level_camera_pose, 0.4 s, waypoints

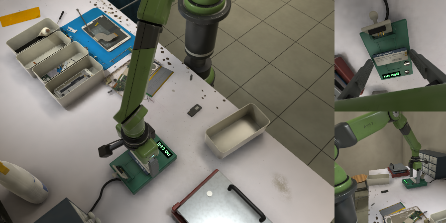R -83 734 301, 0 100 0, -65 0 76, 97. Camera 1533, -2 85 52, 100 2 0
R479684325500600500435500576097

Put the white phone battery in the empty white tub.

R479686325500600500435500576097
